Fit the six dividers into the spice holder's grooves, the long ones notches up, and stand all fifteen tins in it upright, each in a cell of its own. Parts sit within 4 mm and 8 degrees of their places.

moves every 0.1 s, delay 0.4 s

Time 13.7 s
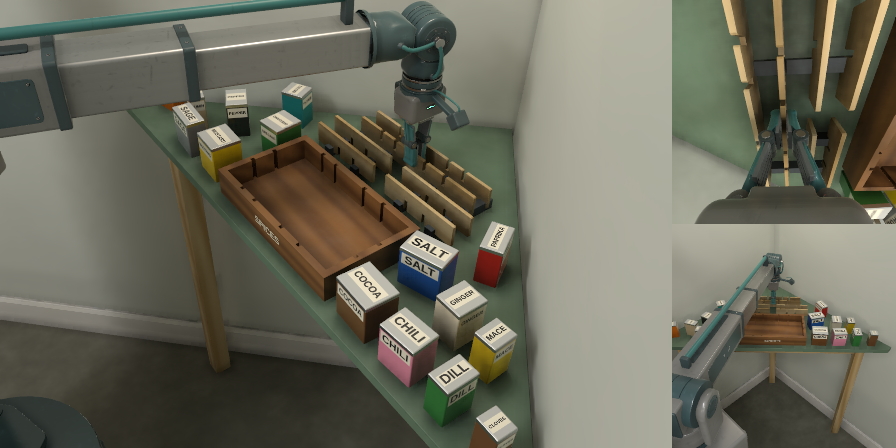C542 R533667483500600500419500441005e509609474

R497464498
R487470491
R475480483
R463489474
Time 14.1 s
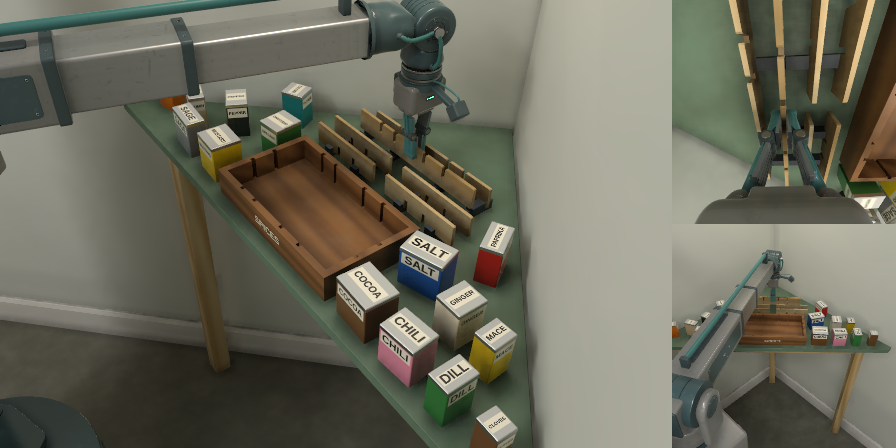C542 R532662483500600500419501442005e508606474

R457495468
R453498465
R451500464
R451500464
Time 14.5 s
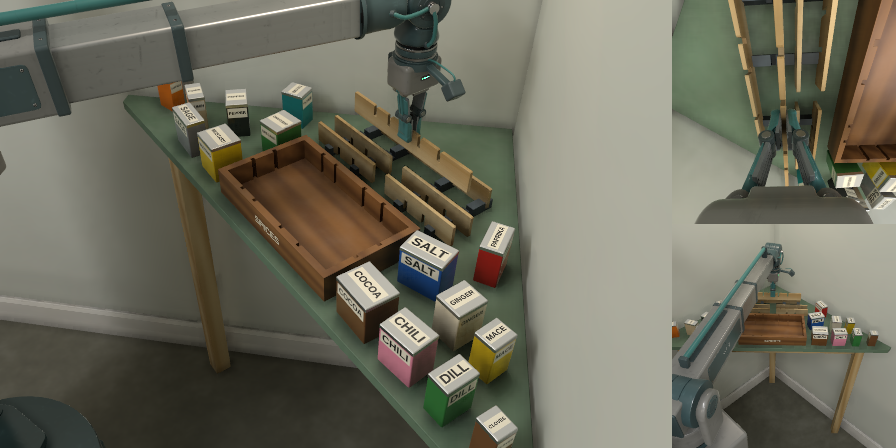C542 R528652480500600500419501442005e505597472

R453500465500500501500
R456500466
R459500469
R466501475
